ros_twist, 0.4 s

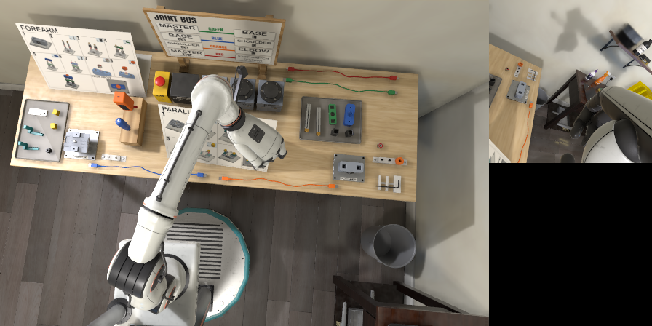R 502 -308 1222, -8 4 -100, -46 -89 0, 14, tips 24 41 154, 25 91 155, 9 62 105, -14 57 93, -30 55 84. Base. Camera 319 -272 2205, 14 1 -99, 5 -100 0

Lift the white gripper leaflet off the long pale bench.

twist: {linear: {x: 0.117, y: 0.092, z: -0.038}, angular: {x: 0.50, y: 0.16, z: 1.00}}
gripper: {position: 0.017}
thumb: {thumb_x: 0.000, thumb_y: 0.000, thumb_z: 0.000}
index: {index_x: 0.000, index_y: 0.000, index_z: 0.000}
middle: {middle_x: 0.000, middle_y: 0.000, middle_z: 0.000}
ring: {ring_x: 0.000, ring_y: 0.000, ring_z: 0.000}
little: {little_x: 0.000, little_y: 0.000, little_z: 0.000}
cmd_vel: {linear: {x: 0.000, y: 0.000}, angular: {z: 0.000}}
